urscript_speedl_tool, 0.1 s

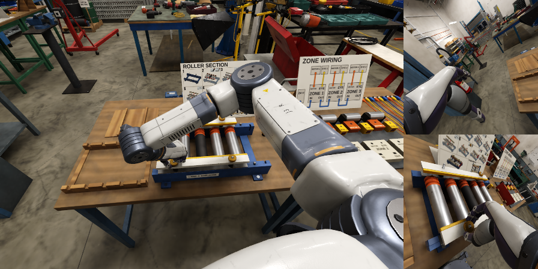R -101 524 363, 0 100 1, 70 0 71, 25, tips 14 26 124, 24 66 125, 7 67 125, -10 43 56, -22 42 51. L -530 172 88, -19 91 38, 41 42 -81, 96, tips 15 12 123, 21 -106 124, 4 -106 125, -13 -107 122, -28 -104 102. Base. Camera 656, 0 72 69, 100 0 0

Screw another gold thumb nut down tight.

speedl(in_tool([0.002, 0.004, -0.002, 0.00, 0.00, 0.00]), a=5) # right
rq_move(162) # right
set_thumb([0.006, -0.039, 0.001]) # right
set_index([0.001, 0.034, 0.001]) # right
set_middle([0.000, 0.035, 0.001]) # right
set_ring([0.001, -0.012, 0.012]) # right
set_little([-0.006, -0.002, 0.013]) # right
speedl(in_tool([0.000, 0.000, 0.000, 0.00, 0.00, 0.00]), a=5) # left
rq_move(0) # left
set_thumb([0.000, 0.000, 0.000]) # left
set_index([0.000, 0.000, 0.000]) # left
set_middle([0.000, 0.000, 0.000]) # left
set_ring([0.000, 0.000, 0.000]) # left
set_little([0.000, 0.000, 0.000]) # left
set_base([0.000, 0.000, 0.00])
